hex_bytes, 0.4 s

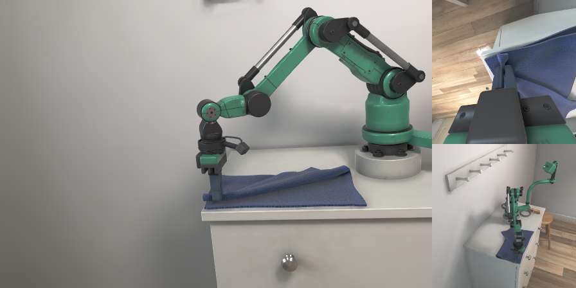R -36 377 937, 0 100 0, 26 0 97, 4. Camera 402, -3 28 96, 99 10 0

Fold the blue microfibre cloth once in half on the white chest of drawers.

800800800800800800A28
